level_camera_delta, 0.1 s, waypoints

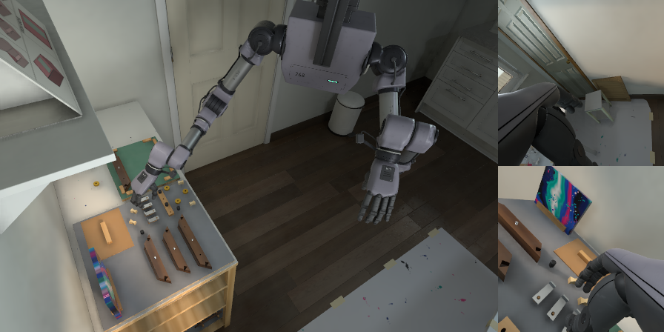R -331 1051 747, -1 100 -3, -70 -3 -71, 41, tips 15 18 124, 23 75 125, 5 75 125, -11 40 66, -27 38 59. L 391 705 533, 0 100 0, 25 0 97, 96, tips 15 12 123, 26 -105 124, 5 -106 125, -16 -106 122, -40 -102 103. Base. Camera 1142, 6 73 68, 100 -8 0

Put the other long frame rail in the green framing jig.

R498499501501500500499i500500500m500500500r500500500l500500500 L499501501500500500500 B501525524
